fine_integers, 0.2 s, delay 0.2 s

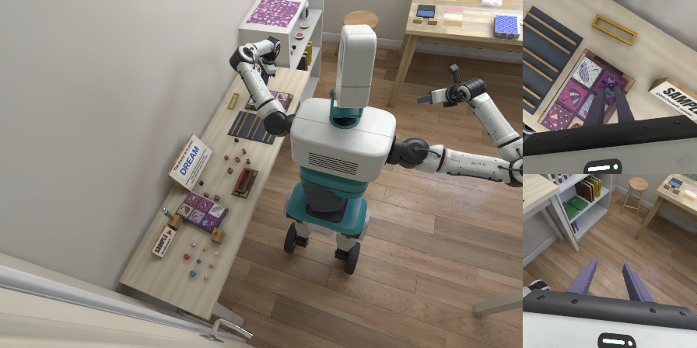R 423 -283 209, 56 32 -77, 50 -87 0, 59. L 464 507 48, -22 25 -94, 74 68 0, 21. Base. Camera -644 -83 1181, 45 29 -85, 37 -92 -12
42279,-28280,20908,-26989,-7246,-9842,5898,46387,50704,4787,-11338,-25863,-2002,2061,0,0,0

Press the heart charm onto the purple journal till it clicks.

42295,-28269,20915,-26991,-7245,-9840,5898,46408,50796,4934,-11349,-25864,-1977,3561,2,2,2
